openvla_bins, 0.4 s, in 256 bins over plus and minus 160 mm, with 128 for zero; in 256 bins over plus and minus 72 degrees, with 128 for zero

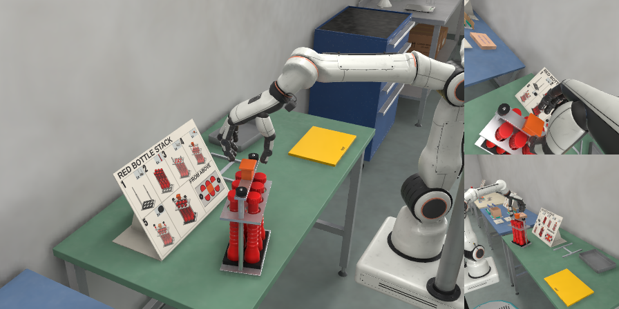R 43 3 1442, 0 87 50, -98 -10 18, 68, tips 21 22 176, 30 111 178, 6 111 178, -17 112 173, -39 115 155. Base. Camera 1052, 0 -87 -49

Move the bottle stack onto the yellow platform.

128 131 129 128 128 128 127 128 128 128 128 128 128 128 128 128 128 128 128 128 128 128 128 128 128
